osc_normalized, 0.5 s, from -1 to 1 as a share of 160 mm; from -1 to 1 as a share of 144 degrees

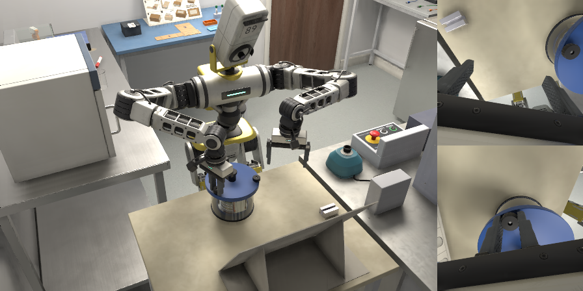R 428 -196 148, 0 0 -100, -91 -40 0, 24. L 430 57 189, 0 0 -100, -50 -86 0, 110. Base. Camera 1375 -502 1061, -76 26 -59, 34 94 -3

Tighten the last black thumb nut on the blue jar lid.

[-0.001, -0.001, 0.005, 0.000, -0.001, -0.265, 0.34, 0.000, 0.000, 0.000, 0.000, 0.000, 0.000, -1.00, 0.000, 0.000, 0.000]
